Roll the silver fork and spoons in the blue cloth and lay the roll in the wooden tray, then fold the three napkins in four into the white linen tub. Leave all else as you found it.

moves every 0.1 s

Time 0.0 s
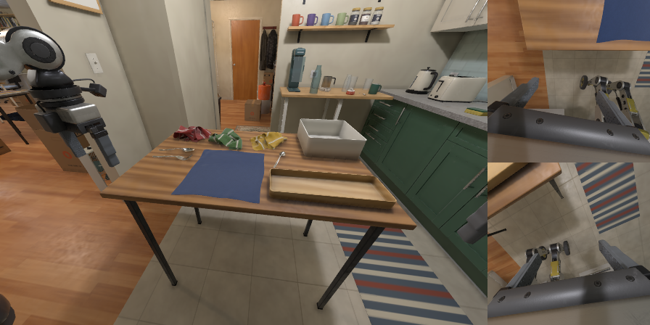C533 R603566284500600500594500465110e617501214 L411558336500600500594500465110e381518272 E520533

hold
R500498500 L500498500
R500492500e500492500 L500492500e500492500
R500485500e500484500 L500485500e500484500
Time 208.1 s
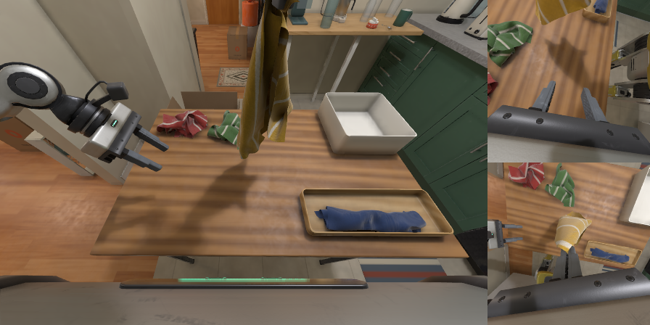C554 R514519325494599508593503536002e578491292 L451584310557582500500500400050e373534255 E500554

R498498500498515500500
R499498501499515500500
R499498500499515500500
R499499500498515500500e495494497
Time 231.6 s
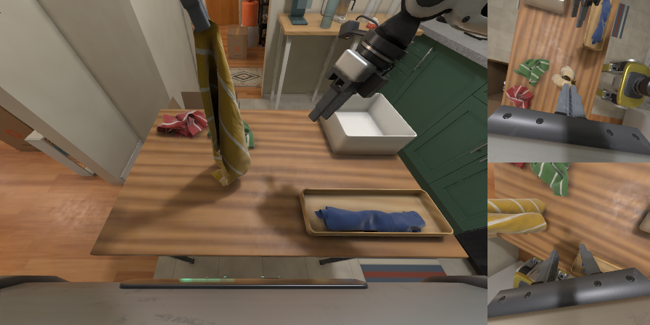C554 R544567327464593501580530552040e616521277 L486525324534594500500500400002e410504294 E500554

R506505499508488506500
R506505499508488506500
R505505499508489506500
R505506498508489507500
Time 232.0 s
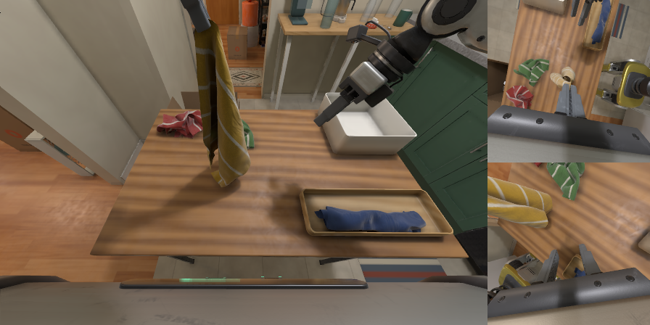C554 R547570326455589505566529569040e620525271 L487525324534594500500500400002e410504294 E500554

R505505498508488507500
R505505498508488506500
R504505498508489506500
R504506498508489506500
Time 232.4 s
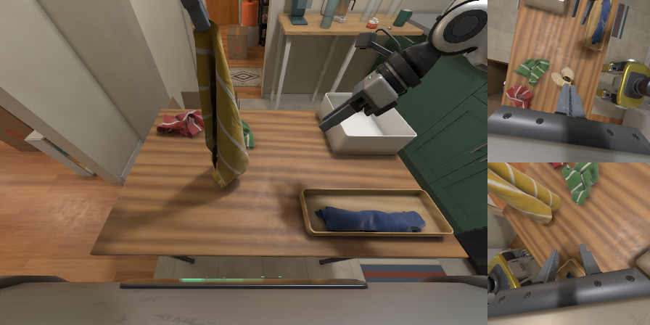C554 R549572325446584507551525582040e623529266 L487525324534594500500500400002e410505294 E500554

R504506498508489506500
R504506498508488506500
R503506498508488507500
R503506497508489507500
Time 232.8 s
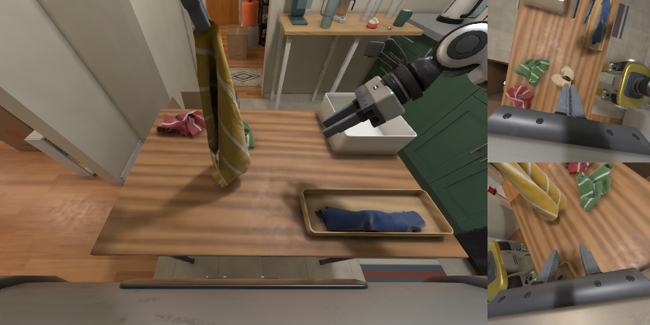C554 R550575324437577507533519593040e625532261 L487525324534594500500500400002e410505294 E500554

R503506497508489506500
R503506497508488506500
R502506497508488507500
R501506497508489507500
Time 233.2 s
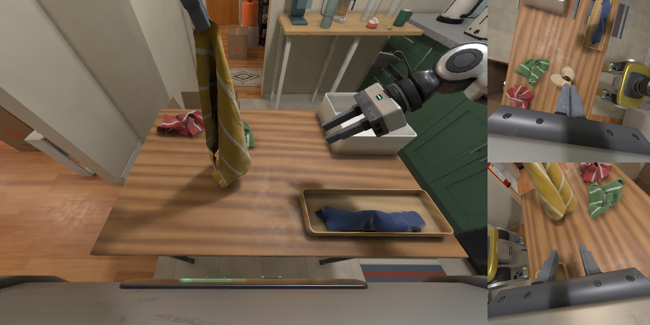C554 R551577323429570504515509598040e626534258 L487525324534594500500500400002e410505294 E500554

R501507497508489506500
R500507496508488506500
R500505497506491505500
hold
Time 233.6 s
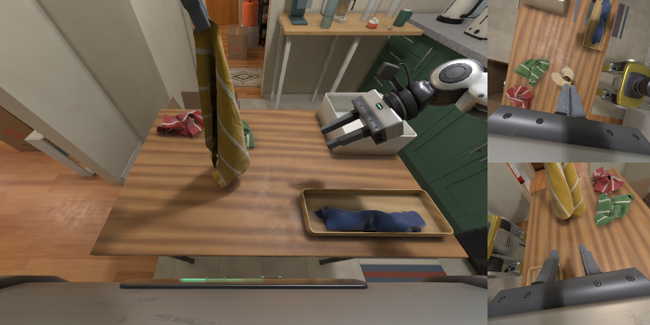C554 R552580322423564500501500600040e626536258 L487525324534594500500500400002e410505294 E500554

hold
hold
hold
hold
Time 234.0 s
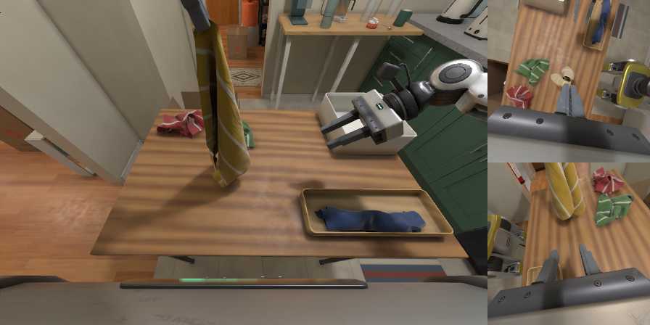C554 R552579322423564500501500600040e626536258 L487525324534594500500500400002e410505294 E500554

hold
hold
hold
hold
hold
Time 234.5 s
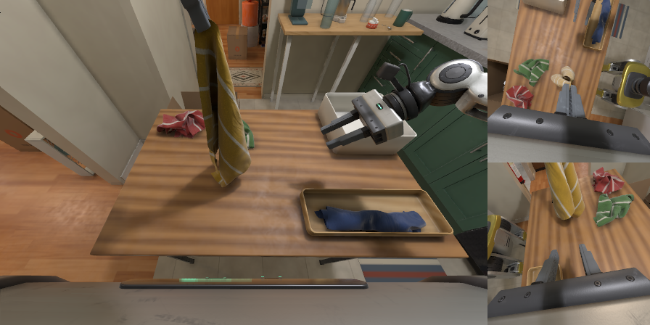C554 R552579322423564500501500600040e626536258 L487525324534594500500500400002e410505294 E500554

hold
hold
hold
hold
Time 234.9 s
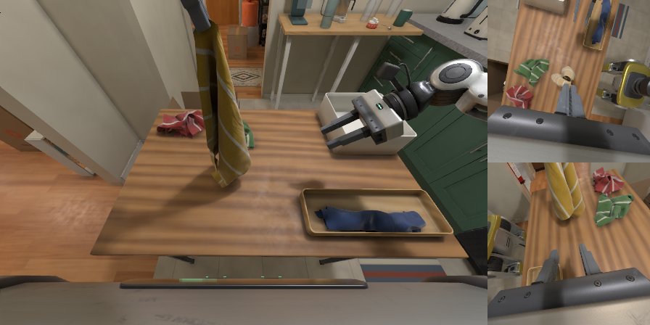C554 R552579322423564500501500600040e626536258 L487525324534594500500500400002e410505294 E500554

hold
hold
hold
hold
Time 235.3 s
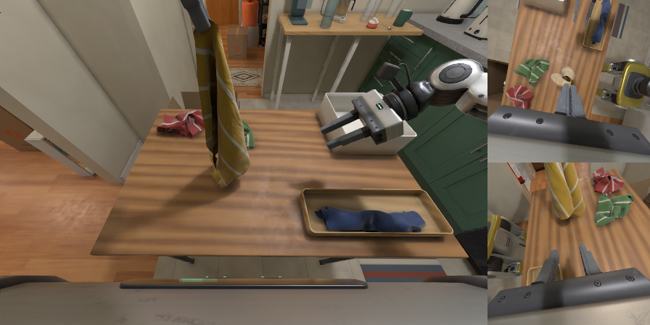C554 R552579322423564500501500600040e626536258 L487525324534594500500500400002e410505294 E500554

hold
hold
hold
L500492500500495500500
L500484500500490500500
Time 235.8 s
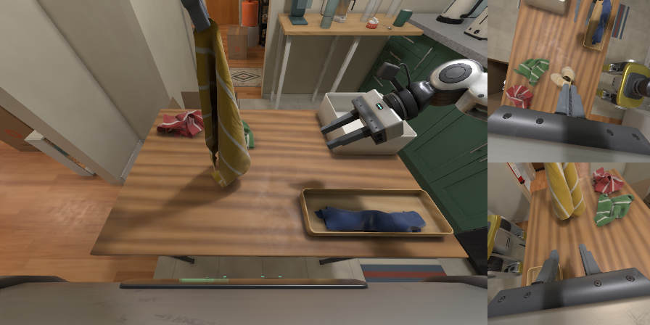C554 R552579322423564500501500600040e626536258 L486524324534594501503500400002e411504294 E500554

L500481499500489500500
L500481500500489500500
L500483500500488499500
L500485500500488499500
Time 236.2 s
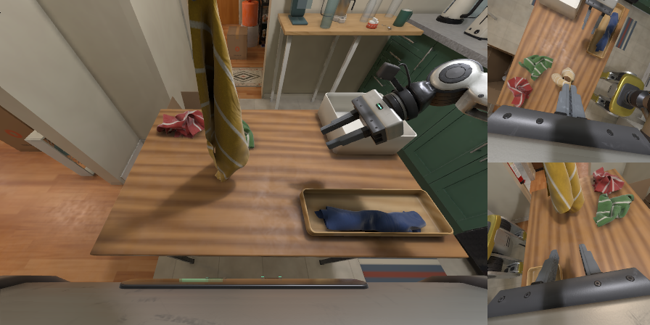C554 R552579322423564500501500600040e626536258 L486516324534594507520500402002e412499292 E500554

L500489500500489500500
L500492500500489500500
L500496501500488500500
L500498501500487500500e499492494
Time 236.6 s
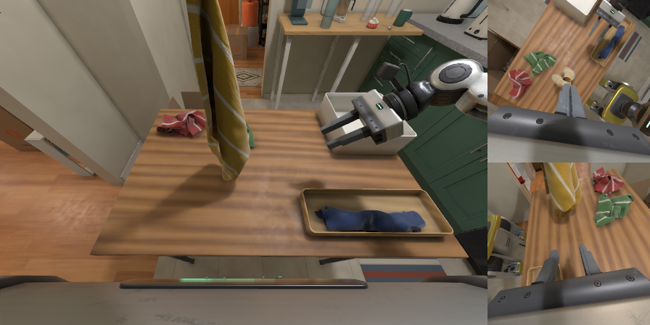C554 R552579322423564500501500600040e626536258 L486512324532594512536500407002e412496291 E500554

Re500497501 L500499501500486500500
L500499501500487500500
L499500501500487500500
L500500501500487500500
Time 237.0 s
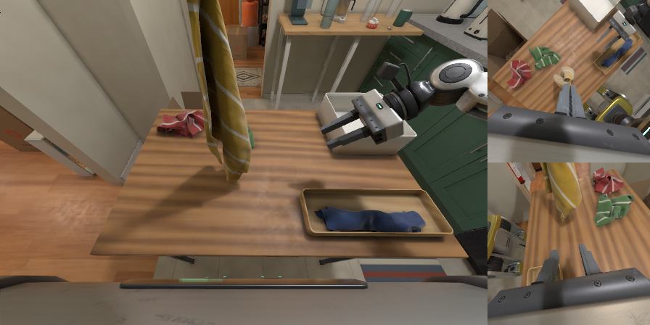C554 R552579322423564500501500600040e626536258 L486512325529594518554500416002e412493289 E500554

L500499500500487500500
L500499500500487500500
L500500501500487500500
L500500501500487500500
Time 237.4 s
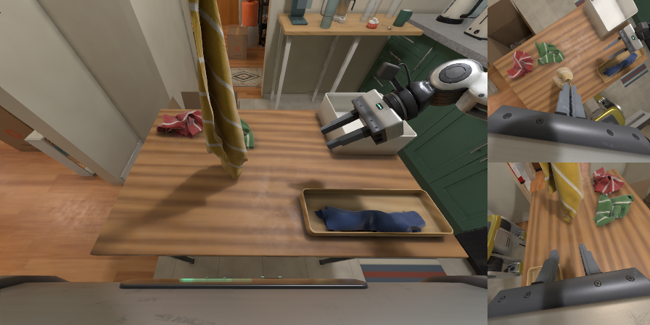C554 R552579322423564500501500600040e626536258 L486512325525594524570500428002e413491288 E500554

L500499500500486500500
L500499500500486500500
L500500501500487500500
L500500501500487500500e504492495
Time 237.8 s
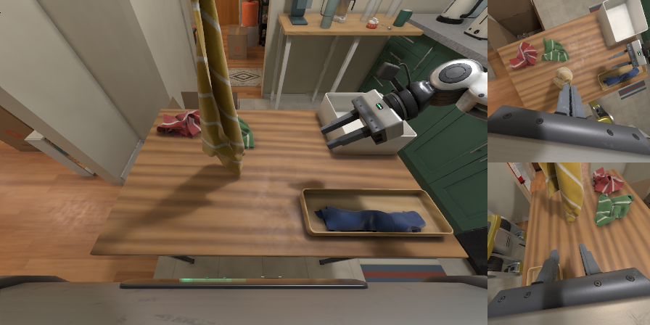C554 R552579322423564500501500600040e626536258 L486511325519594528583500444002e414489287 E500554

L500499500500487500500
L500499500500487500500
L500500500500487500500
L500500500500487500500
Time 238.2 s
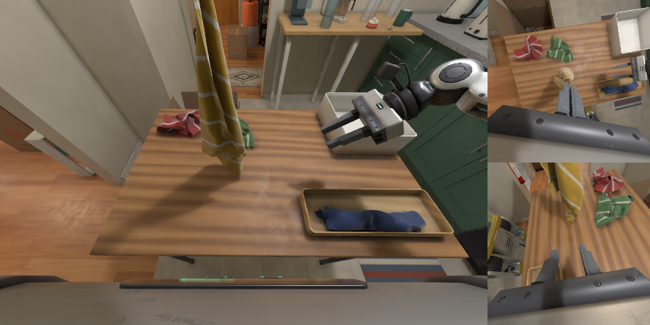C554 R552579322423564500501500600040e626536258 L486511326514594531592500461002e416486285 E500554

L501499500500487500500
L501499500500487500500
L500500500500487500500
L500500500500487500500
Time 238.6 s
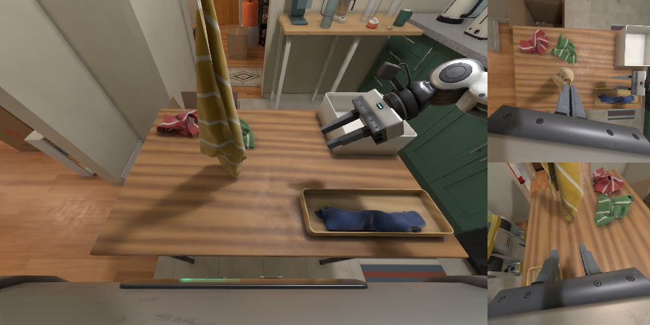C554 R552579322423564500501500600040e626536258 L487511325507594533598500480002e419483284 E500554

L500500500500486500500
L501500500500486500500e508492496
L501500500500487500500
L500499500500487500500
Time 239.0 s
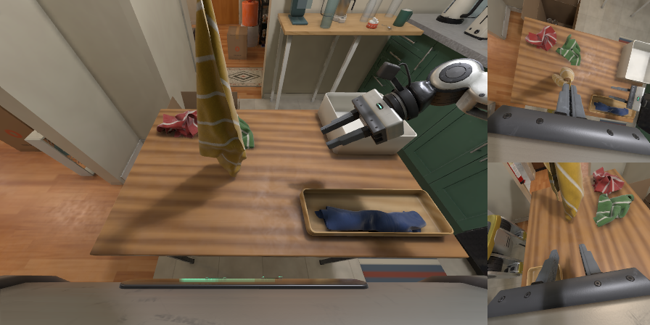C554 R552579322423564500501500600040e626536258 L487511325500594534600500500002e422480283 E500554

L500500500500487500500
L501500500500487500500
L501500499500487500500
L501499499500487500500
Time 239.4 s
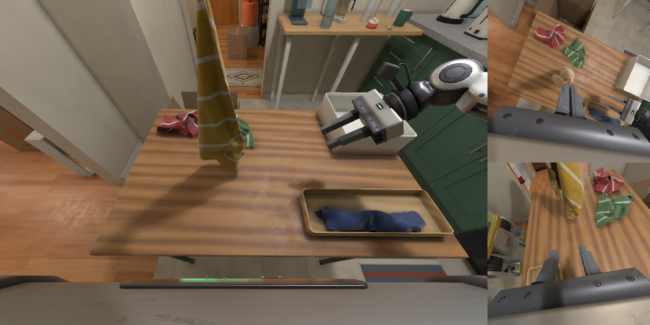C554 R552579322423564500501500600040e626536258 L487511325494594533598500520002e426479282 E500554

L501499500500487500500
L501500500500487500500
L501500500500487500500
L501500499500487500500e510494497
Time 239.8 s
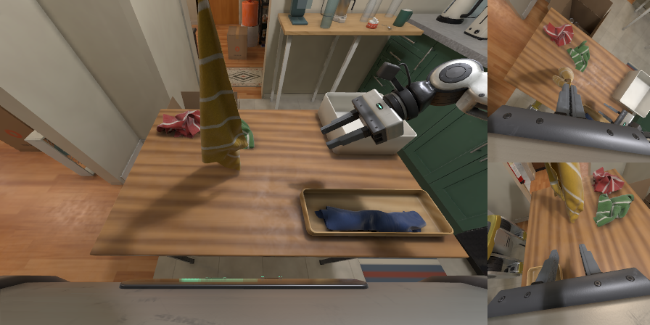C554 R552579322423564500501500600040e626536258 L487511325487594531592500539002e430477282 E500554

L501500499500487500500
L501500499500486500500
L502500500500486500500
L502500500500487500500
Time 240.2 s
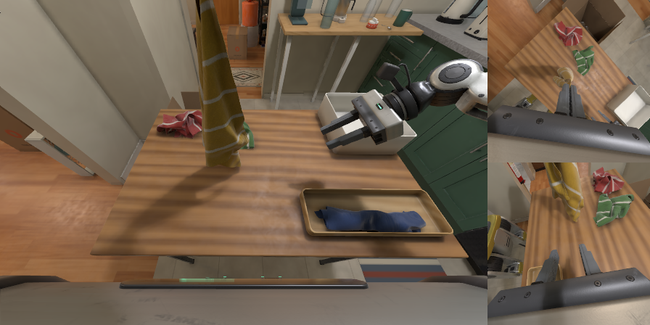C554 R552580322423564500501500600040e626536258 L488511325481594528582500557002e434475281 E500554

L502500499500487500500
L501500499500487500500
L501500499500487500500
L502500499500488500500e511495494
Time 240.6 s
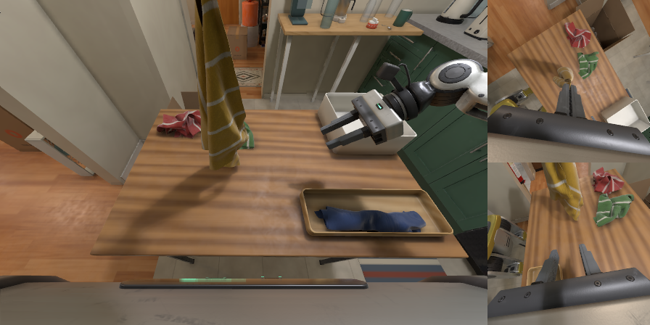C554 R552580322423564500501500600040e626536258 L489511325476594524570500572002e438475282 E500554

L501500499500492500500
hold
hold
L500500501
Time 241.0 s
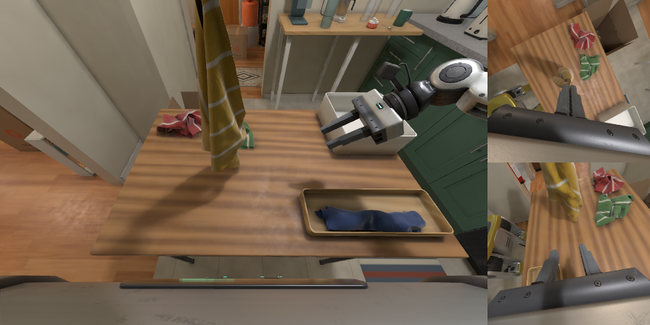C554 R552579322423564500501500600040e626535258 L489511324474594522564500576002e440474280 E500554

hold
hold
hold
hold
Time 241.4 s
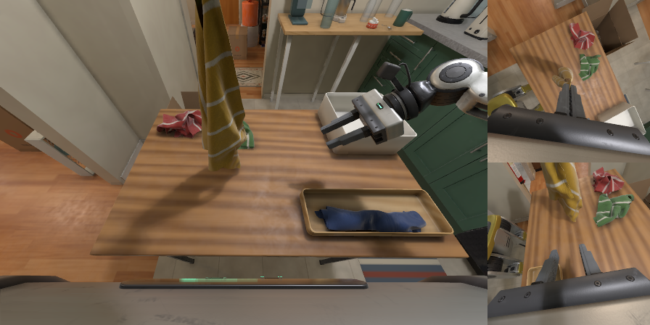C554 R552579322423564500501500600040e626535258 L489511325474594522565500576002e440474280 E500554

hold
hold
hold
hold
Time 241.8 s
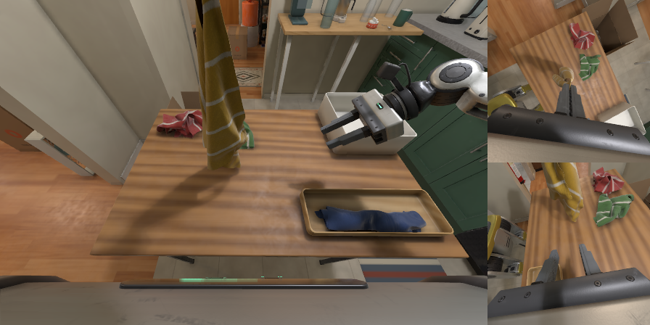C554 R552579322423564500501500600040e626535258 L489511325474594522565500576002e440474280 E500554

hold
hold
hold
hold
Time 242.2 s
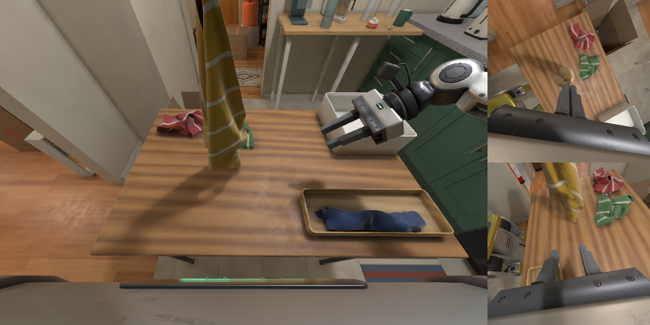C554 R552579322423564500501500600040e626535258 L489511325474594522565500576002e440474280 E500554

hold
hold
hold
hold
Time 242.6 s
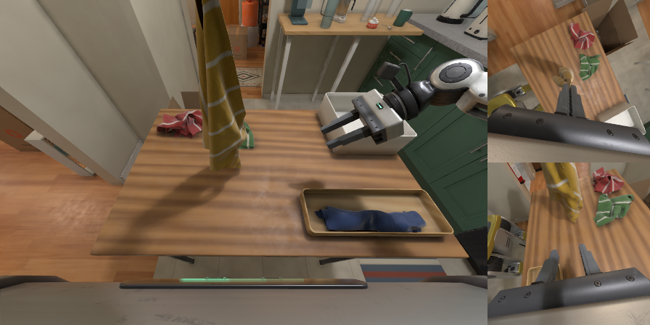C554 R552579322423564500501500600040e626535258 L489511325474594522565500576002e440474280 E500554

hold
hold
hold
hold
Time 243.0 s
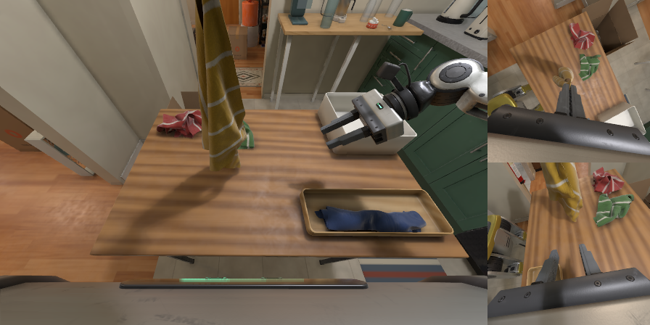C554 R552579322423564500501500600040e626535258 L489511325474594522565500576002e440474280 E500554

hold
hold
hold
hold
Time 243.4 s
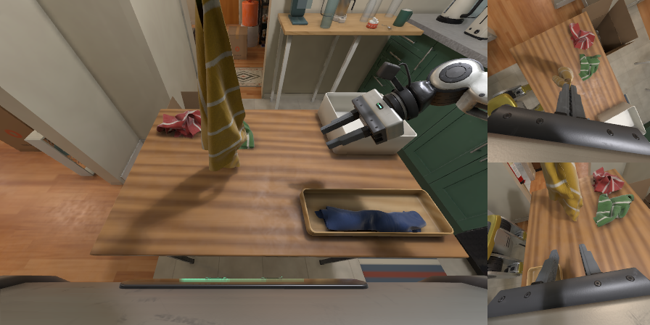C554 R552579322423564500501500600040e626535258 L489511325474594522565500576002e440474280 E500554

hold
hold
R492501500500500503505
R484502501500500507504
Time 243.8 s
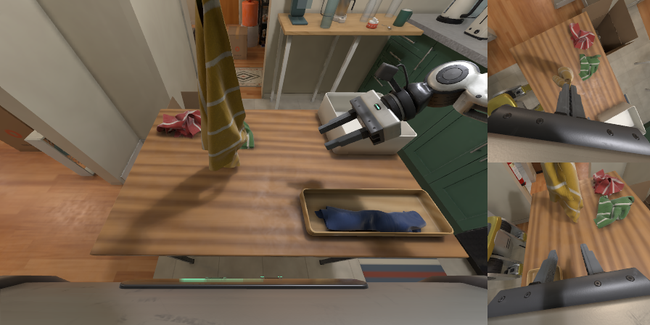C554 R549580322421562500501500600045e626536258 L489511325474594522565500576002e440474280 E500554

R480502502500500509500
R480502502500500509500
R481502502500500508500
R481502502500500508503
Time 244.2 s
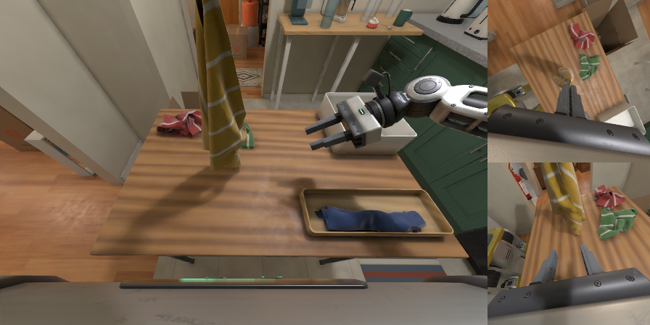C554 R541581323414551500500500600044e625539261 L489511325474594522565500576002e440474280 E500554

R480502502500500509500
R481502502500500509500e496505508
R481502502500500508500
R481501502500500508503
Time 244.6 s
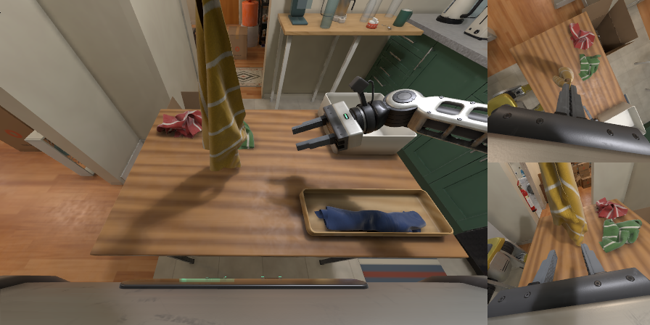C554 R532582324408540500500500600050e623542265 L489511325474594522565500576002e440474280 E500554

R481502501500500509500
R483502501500500508500e494517505
R489501501500501505500
hold
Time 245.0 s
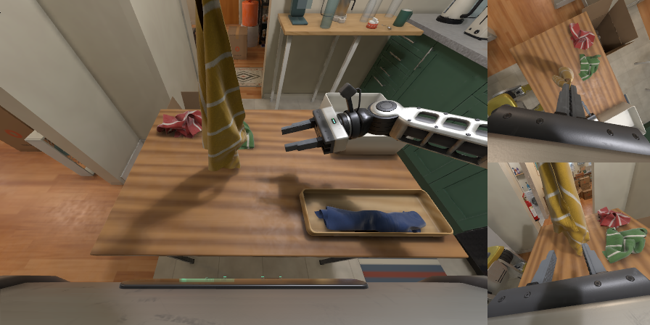C554 R526582324405531501501501600050e621548268 L489511325474594522565500576002e440474280 E500554

hold
hold
R494503509500495501503
R488505517500490503495e479519526
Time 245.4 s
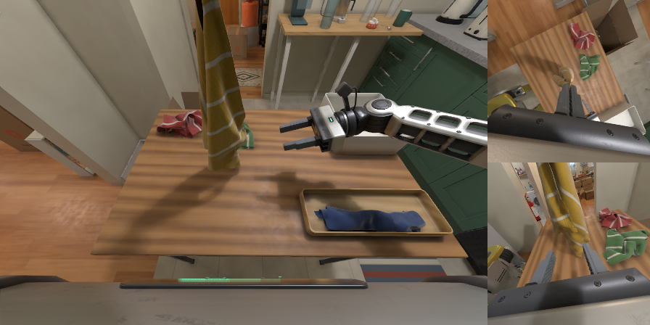C554 R525583327405530496496500600052e619549270 L489511325474594522565500576002e440474280 E500554

R485505519499488504500e473524529
R486506517499488504500e471522527
R486504514499488504500e469520526
R486505512499489504496e468518524
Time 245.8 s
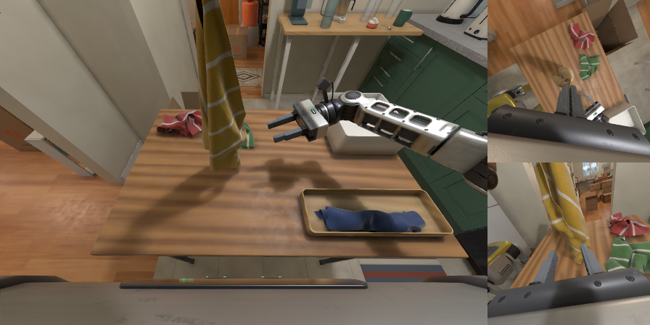C554 R519585333405524478478501597041e607558282 L489511325474594522565500576002e440474280 E500554

R487504511499489504500e467516521
R488503509499489503500e465514521
R488503506499488503500e464511519
R488502504499488504495e464508516
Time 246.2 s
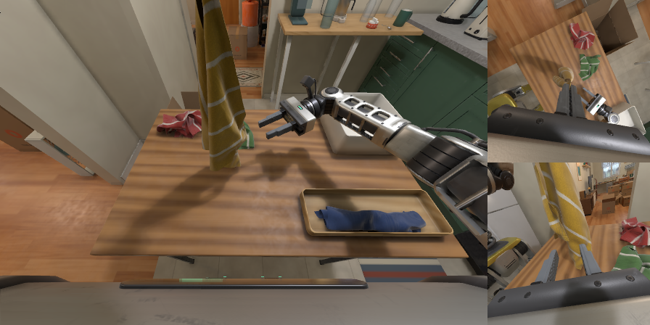C554 R514586337410518461461501592036e592564291 L489511325474594522565500576002e440474280 E500554

R488501501499489504500
R489500500499490503500
R489500498500493502500
R488500495
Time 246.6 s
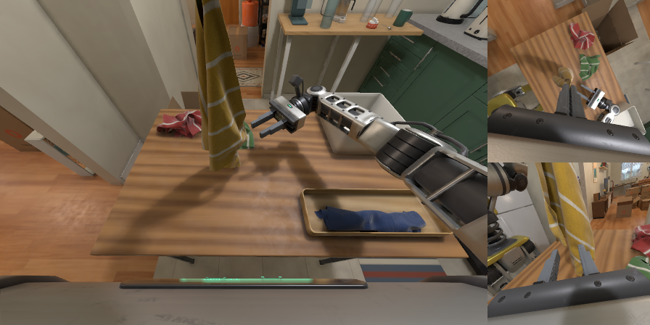C554 R509586336414514450450500586036e579565297 L489511325474594522565500576002e440474280 E500554

R488500491
R488500489
R487500487
R488500486
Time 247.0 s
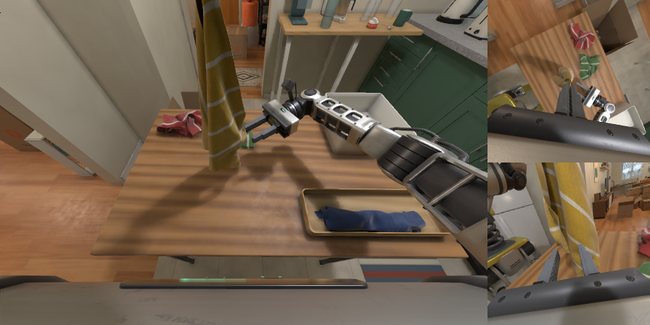C554 R504587332414514450450500586036e581567295 L489511325474594522565500576002e440474280 E500554

R490500487
R492500488
R494500491
R496500494
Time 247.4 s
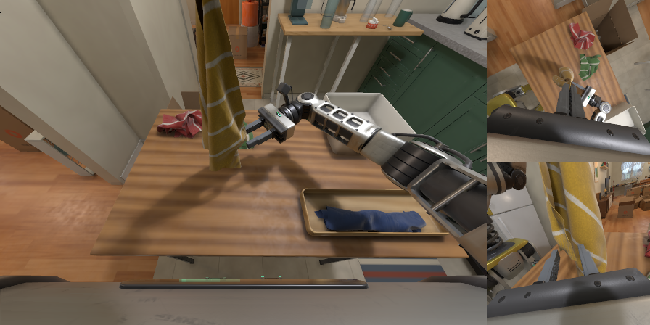C554 R500586327414514450450500587036e583569293 L489511325474594522565500576002e440474280 E500554

hold
hold
hold
R500500500500500500493
hold
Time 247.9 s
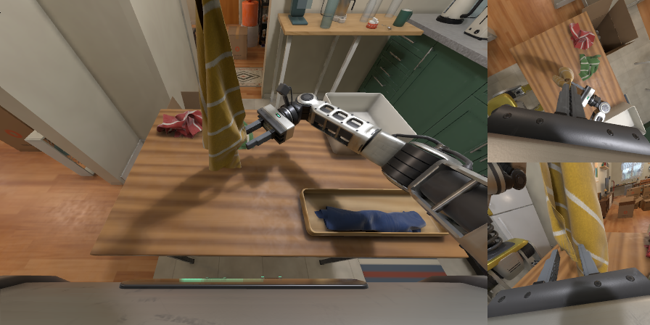C554 R500586326414514450450500587031e583570292 L489511325474594522565500576002e440474280 E500554

hold
hold
R500500500500500500493
hold
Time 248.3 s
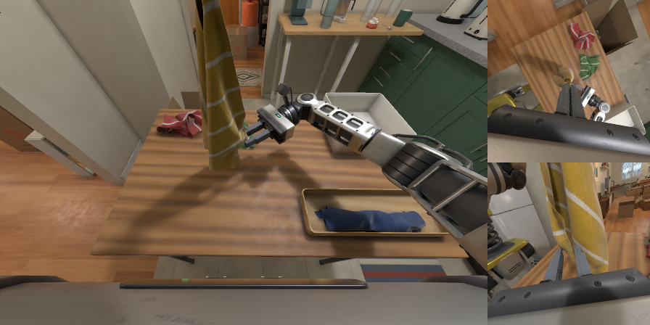C554 R500586326414514450450500587022e583570292 L489511325474594522565500576002e440474280 E500554

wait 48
R500500500500500500490
R500500500500500500490
R500500500500500500490
hold
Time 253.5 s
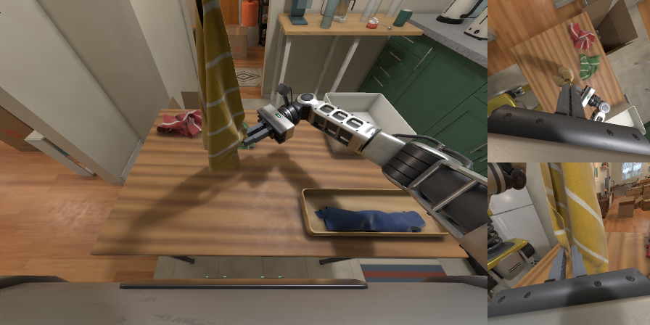C554 R500586326414514450450500587012e583570292 L489511325474594522565500576002e440474280 E500554

R500500500500500500496
hold
R500500500500500500503
hold
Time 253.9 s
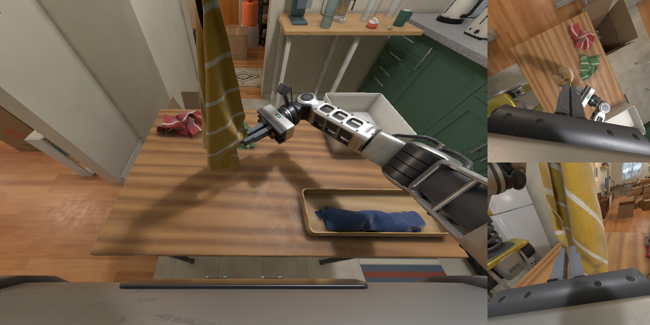C554 R500586326414514450450500587008e583570292 L489511325474594522565500576002e440474280 E500554

R500500500500500500495
hold
hold
hold
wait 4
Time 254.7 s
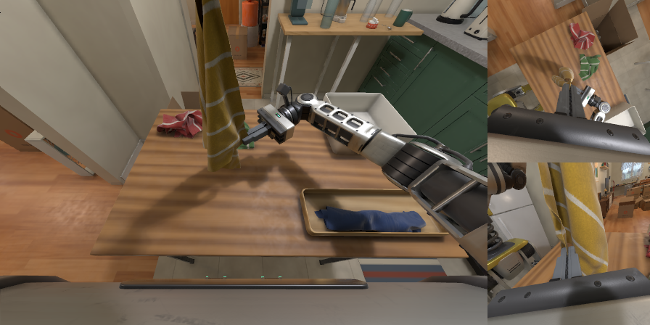C554 R500586326414514450450500587002e583570292 L489511325474594522565500576002e440474280 E500554

R506495500500503496500 L494500500499496497500
R511491500501506492500e525487495 L488501500498493493500
R514489500502507490500 L484501500498491491500
R514488499501507490500 L485501500497491492500
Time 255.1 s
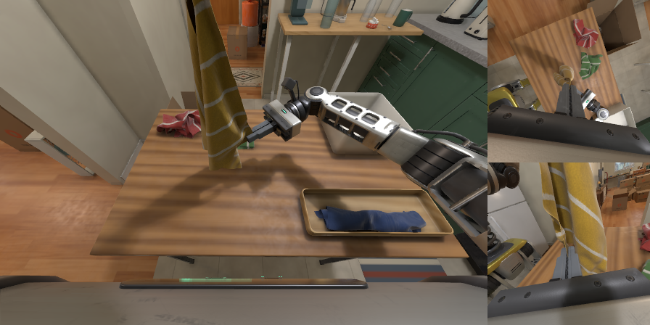C554 R503583326413523457456503590002e592565291 L485511325481596518558496582002e434474280 E500554

R514487499501507490500 L486501500497491492500
R514487500501507490500 L487501500498491492500
R513486499501507490500 L486501500498491492500
R513485499501507490500 L486501500497491492500
